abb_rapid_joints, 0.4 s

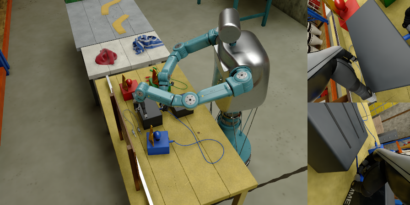R joints 71 14 -82 80 76 -45 -54, 514 75 833, 38 11 -92, -27 96 0, 0, tips 18 35 107, 19 58 108, 6 43 74. L joints 81 12 -55 46 59 -80 -33, 651 164 908, -9 36 -93, -55 76 34, 71, tips 16 12 123, 15 -104 124, 7 -43 74. Torso joints 281. Base. Camera 567 1312 2159, 0 -70 -71, -100 6 -6
T_ROB_R: MoveAbsJ [71.3,13.7,-81.7,80.0,76.3,-45.2,-53.8], vmax, fine, tool0;
T_ROB_R: g_MoveTo 0.4;
T_ROB_R: Set_thumb [18.1,35.1,107.0];
T_ROB_R: Set_index [18.7,57.6,108.3];
T_ROB_R: Set_middle [6.1,43.4,74.1];
T_ROB_L: MoveAbsJ [80.7,12.3,-55.4,46.0,58.6,-80.2,-32.5], vmax, fine, tool0;
T_ROB_L: g_MoveTo 70.7;
T_ROB_L: Set_thumb [15.6,12.2,123.0];
T_ROB_L: Set_index [15.3,-103.6,124.4];
T_ROB_L: Set_middle [6.5,-43.2,74.1];
Set_torso [280.8];
Set_base [0.0,0.0,0.0];

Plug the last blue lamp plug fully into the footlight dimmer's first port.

T_ROB_R: MoveAbsJ [71.6,12.5,-81.1,77.3,77.8,-45.5,-56.1], vmax, fine, tool0;
T_ROB_R: g_MoveTo 0.0;
T_ROB_R: Set_thumb [17.6,37.4,104.7];
T_ROB_R: Set_index [19.2,52.1,106.4];
T_ROB_R: Set_middle [6.1,43.4,73.2];
T_ROB_L: MoveAbsJ [78.8,14.6,-55.4,53.0,58.1,-81.9,-28.8], vmax, fine, tool0;
T_ROB_L: g_MoveTo 70.6;
T_ROB_L: Set_thumb [15.7,12.2,123.0];
T_ROB_L: Set_index [15.3,-105.9,124.1];
T_ROB_L: Set_middle [6.5,-43.2,74.2];
Set_base [0.0,0.1,0.0];
